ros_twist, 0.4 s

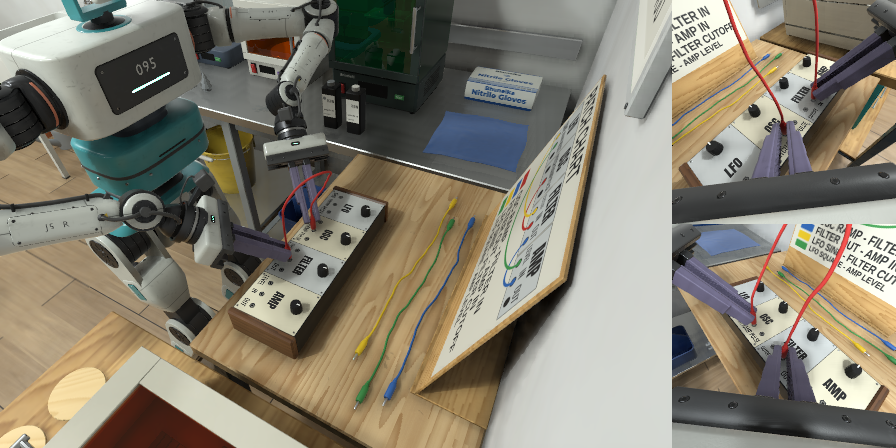R 514 -112 87, 54 55 -63, 71 -70 0, 10. L 513 -4 87, 54 -54 -64, -71 -71 0, 10. Base. Camera 882 -509 657, -38 62 -69, 87 49 -4

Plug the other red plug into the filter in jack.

right_twist: {linear: {x: -0.003, y: 0.000, z: -0.008}, angular: {x: 0.00, y: 0.00, z: 0.00}}
right_gripper: {position: 0.000}
left_twist: {linear: {x: 0.000, y: 0.000, z: -0.005}, angular: {x: 0.00, y: 0.00, z: 0.00}}
left_gripper: {position: 0.000}
cmd_vel: {linear: {x: 0.000, y: 0.000}, angular: {z: 0.000}}
